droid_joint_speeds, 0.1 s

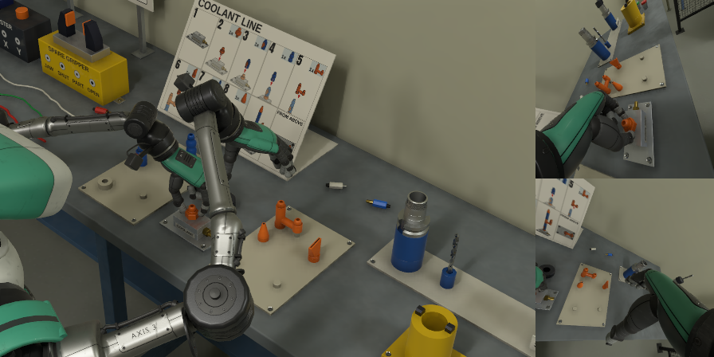R joints 115 19 -67 87 -114 102 -119, 558 -6 277, 0 0 -100, 100 0 0, 96, tips 15 -12 123, 21 106 124, 4 106 125, -13 107 122, -28 104 102. L joints 70 62 -51 111 80 -67 -1, 534 194 56, 0 0 -100, -73 68 0, 12, tips 15 -28 124, 15 -65 126, 7 -43 70, -10 -40 64, -22 -40 57. Torso joints 181. Camera -70 -1083 1249, 41 67 -62, 86 -50 3

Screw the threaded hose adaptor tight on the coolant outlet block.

[0.00, 0.00, 0.00, 0.00, 0.00, 0.00, 0.00, 0.00, 0.000, 0.000, 0.000, 0.000, 0.000, 0.000, 0.000, 0.000, 0.000, 0.000, 0.000, 0.000, 0.000, 0.000, 0.000, 0.00, 0.00, 0.00, 0.00, 0.00, 0.00, 0.00, 1.00, -0.016, -0.003, 0.001, 0.016, 0.007, -0.004, 0.000, 0.000, 0.000, 0.000, 0.000, 0.000, 0.000, 0.000, 0.000, 0.000]
